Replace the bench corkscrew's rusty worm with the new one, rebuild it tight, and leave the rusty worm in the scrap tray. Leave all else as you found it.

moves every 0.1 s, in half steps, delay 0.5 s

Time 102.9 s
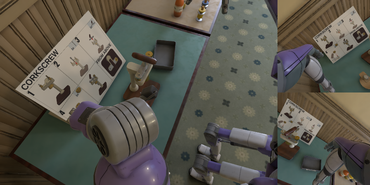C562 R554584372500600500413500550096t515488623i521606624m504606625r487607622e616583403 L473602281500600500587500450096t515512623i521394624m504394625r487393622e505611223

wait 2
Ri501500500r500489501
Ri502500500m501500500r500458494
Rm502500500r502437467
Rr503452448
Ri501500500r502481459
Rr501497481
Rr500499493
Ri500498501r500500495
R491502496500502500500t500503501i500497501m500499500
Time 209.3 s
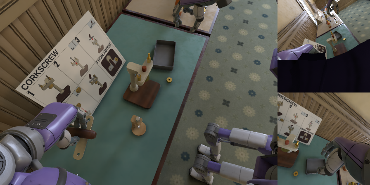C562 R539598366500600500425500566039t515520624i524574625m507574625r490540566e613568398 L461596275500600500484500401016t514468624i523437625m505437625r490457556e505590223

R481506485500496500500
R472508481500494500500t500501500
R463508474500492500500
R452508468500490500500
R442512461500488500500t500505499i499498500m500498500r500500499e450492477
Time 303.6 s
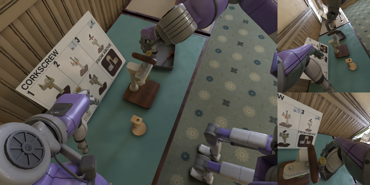C562 R508616353500600500457500590032t515523624i524570626m506571626r490540564e576571379 L468594280500600500495500400096t515512623i524395624m506394625r490460566e506592219

R501500502500416500500e557516551
R501500502498414500500
R500498500498412500500
R500498500500428502500
R500500502500464502500
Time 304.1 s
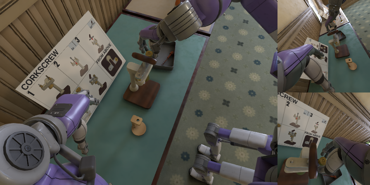C562 R508616352500600500430500571034t515523624i524571626m506571625r490540566e582573385 L468594280500600500495500400096t515512623i524395624m506394625r490460566e506592219

hold
hold
hold
hold
hold
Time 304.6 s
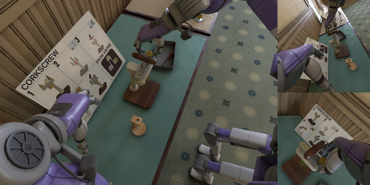C562 R508616353500600501401500515034t515523624i524571626m506571625r490540566e592579394 L468594280500600500495500400096t515512623i524395624m506394625r490460566e506593219

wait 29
Rt500502500i500497500m500498500
Rt500505500i500494500m500496500
Ri500494500m500496500
Rt500504500i500494500m500496500
Rt500504500i500494500m500496500
Rt500499500i500499499m500496500
R500500500500502500500m500495500
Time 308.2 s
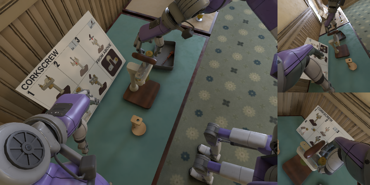C562 R508616353500600500401500515031t515524624i524570626m506570625r490540566e592579394 L468594280500600500495500400096t515512623i524395624m506394625r490460566e506593219

R500500500500532500500t500508498i499494498m500498499
R502500499500566500500t501516496i498490498m500495497r500500497
R500500498500584500500t502517496i498489498m499493497e456464460
R500500500500586500500t503517495i498488497m499491497r500500497
R500500500500588500500t504519494i498488496m499491496r500500497
